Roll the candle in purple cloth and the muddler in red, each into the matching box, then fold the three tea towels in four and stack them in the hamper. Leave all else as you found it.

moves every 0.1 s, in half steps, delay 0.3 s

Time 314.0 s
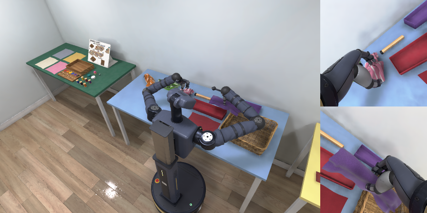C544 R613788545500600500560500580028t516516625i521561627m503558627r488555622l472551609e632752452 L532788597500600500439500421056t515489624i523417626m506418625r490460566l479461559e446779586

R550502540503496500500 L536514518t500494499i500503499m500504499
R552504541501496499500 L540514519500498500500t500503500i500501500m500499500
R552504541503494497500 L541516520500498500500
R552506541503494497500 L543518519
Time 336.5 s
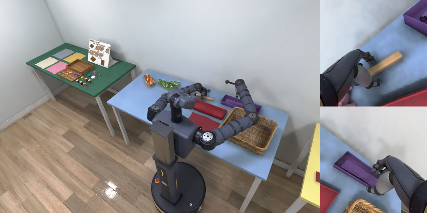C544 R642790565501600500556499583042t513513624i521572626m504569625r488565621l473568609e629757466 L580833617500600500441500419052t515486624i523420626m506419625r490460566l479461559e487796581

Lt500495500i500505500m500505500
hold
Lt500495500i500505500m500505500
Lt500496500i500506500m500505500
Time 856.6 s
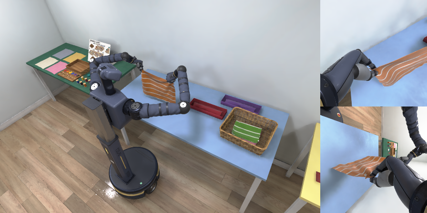C544 R504757586513581557401514503000t511540625i517551626m506545563r489543556l478542551e518740488 L434757644520597483436500423000t513460625i517449626m507455563r490457556l478458551e329725642

hold
hold
hold
hold
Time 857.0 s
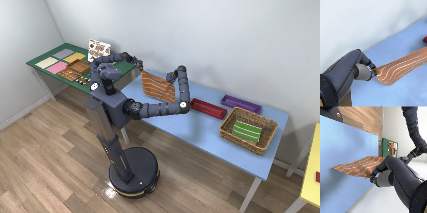C544 R504757586513581557401514503000t511540625i517551626m506545563r489543556l478542551e518740488 L434757644520597483436500423000t513460625i517449626m507455563r490457556l478458551e329725642

hold
hold
hold
hold
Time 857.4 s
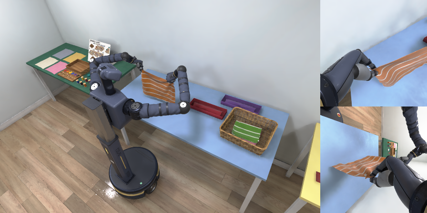C544 R504757586513581557401514503000t511540625i517551626m506545563r489543556l478542551e518740488 L434757644520597483436500423000t513460625i517449626m507455563r490457556l478458551e329725642

hold
hold
hold
hold
hold
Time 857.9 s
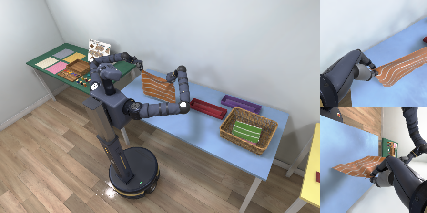C544 R504757586513581557401514503000t511540625i517551626m506545563r489543556l478542551e518740488 L434757644520597483436500423000t513460625i517449626m507455563r490457556l478458551e329725642

hold
hold
hold
hold
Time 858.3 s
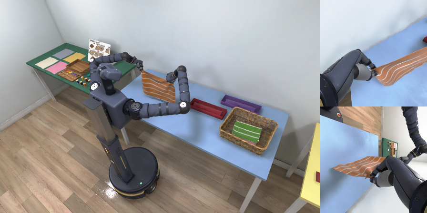C544 R504757586513581557401514503000t511540625i517551626m506545563r489543556l478542551e518740488 L434757644520597483436500423000t513460625i517449626m507455563r490457556l478458551e329725642

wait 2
R501500501 L501500501
R504500504 L504500504
R509500511 L507500507
R513500515 L509500511501498499500
R517500519 L513500515
R519500521 L514500517501498499500
R522500524500498500500 L517500519
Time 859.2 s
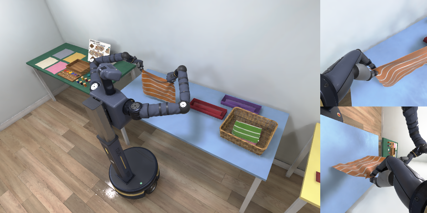C544 R505757587513581557401514503000t511540625i517551626m506545563r489543556l478542551e518740490 L435757645520597483436500424000t513460625i517449626m507455563r490457556l478458551e330725642

R525500526 L520500522503498497500
R526500531 L523500525
R526502531 L522500526504498499500
R526502533499498499500 L522500526
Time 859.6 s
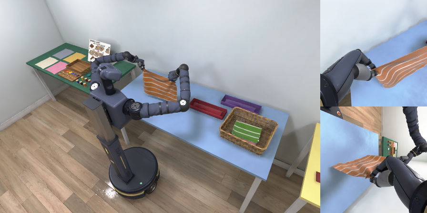C544 R509757592513581557401514503000t511540625i517551626m506545563r489543556l478542551e519740495 L438757649521597484437501423000t513460625i517449626m507455563r490457556l478458551e333725643

R526502533 L523500528503496497500
R525502532e494490538 L523500528
R523504531e494490535 L522500529503498497500
R523506528e494492535 L520502528506498497500
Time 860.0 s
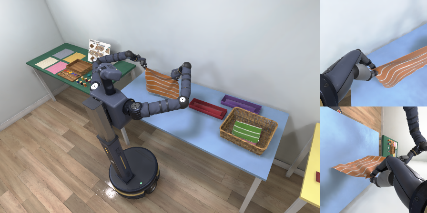C544 R515757599512581557401514502000t511540625i517551626m506545563r489543556l478542551e518740503 L443757654522597487438503422000t513460625i517449626m507455563r490457556l478458551e337725644

R522508526 L519504526507500496500
R520508525 L519508524507500493500
R517510525 L517508522506500494500
R515510520 L515508520506500497500
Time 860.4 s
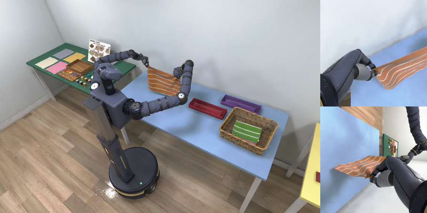C544 R520758605512582557401514501000t511540625i517551626m506545563r489543556l478542551e516738511 L449757661524596489439506421000t513460625i517449626m507455563r490457556l478458551e342725645

R510508515 L510506515506500497500
R507504510 L507504510
R506502506 L504502507
L503500503501500499500
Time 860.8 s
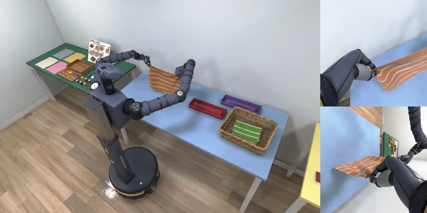C544 R524761611512581557401514501000t511540625i517551626m506545563r489543556l478542551e515738517 L453759666527596493439512421000t513460625i517449626m507455563r490457556l478458551e344727645

hold
L499498499
hold
hold
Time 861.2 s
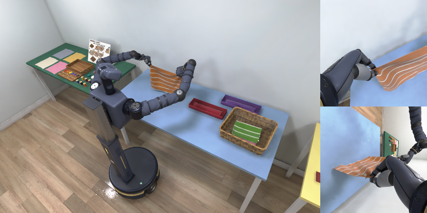C544 R525761612512581557401514501000t511540625i517551626m506545563r489543556l478542551e514738519 L454760667528596495440514422000t513460625i517449626m507455563r490457556l478458551e345728645

hold
R499508499 L499508499e496498499
R497516497 L497516494501500499500e493500499
R496522493501498501500 L496520493503498497500
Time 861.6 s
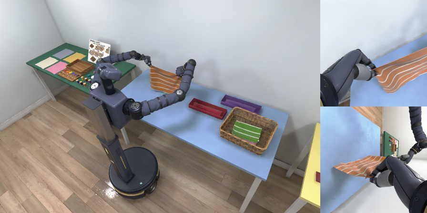C544 R525761612512581557401514501000t511540625i517551626m506545563r489543556l478542551e514738519 L454759667529596495439514422000t513460625i517449626m507455563r490457556l478458551e344728645

R493522490 L493522490503498497500
R490524487 L491524486503500497500
R488524483 L488524483
R485524478e509512464 L484522479
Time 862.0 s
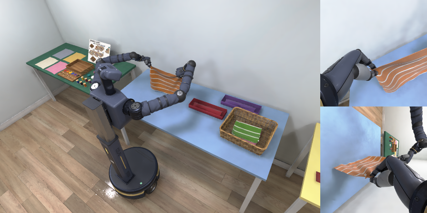C544 R525764611512581557401514501000t511540625i517551626m506545563r489543556l478542551e514740518 L453762667530595496440516421000t513460625i517449626m507455563r490457556l478458551e343728645

R481522474e511506463 L480522475
R480524472 L480524472
R480524472 L478526474
R480524475 L481526474
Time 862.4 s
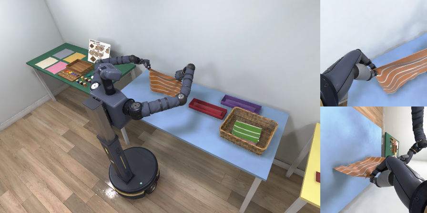C544 R522769608512581558401514501000t511540625i517551626m506545563r489543556l478542551e516743512 L451767663531595497440517422000t513460625i517449626m507455563r490457556l478458551e340731645

R481526476 L480526475
R481526476 L481526476
R483524475 L481524476
R484522476 L484522476
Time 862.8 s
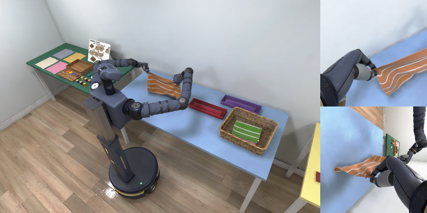C544 R518775602512581557401514501000t511540625i517551626m506545563r489543556l478542551e518746504 L446773658531595498440517422000t513460625i517449626m507455563r490457556l478458551e335733645

R483522478 L485522478e489500497
R485520480 L485520480e489500497
R487518482 L486516483
R490516485 L488516486
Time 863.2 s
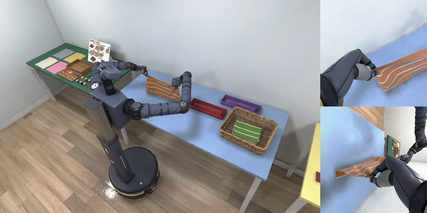C544 R514780597512581558401514501000t511540625i517551626m506545563r489543556l478542551e518749498 L442778652531595498440517422000t513460625i517449626m507455563r490457556l478458551e332736645

R490512490 L491512489
R494506494
hold
L500500500
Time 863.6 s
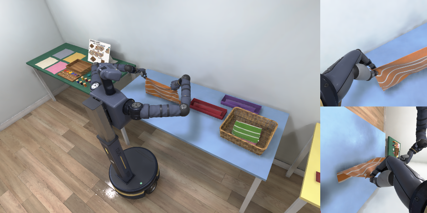C544 R511784594512581558401514501000t511540625i517551626m506545563r489543556l478542551e518751493 L440782649531595498440517422000t513460625i517449626m507455563r490457556l478458551e330737644

hold
hold
hold
hold
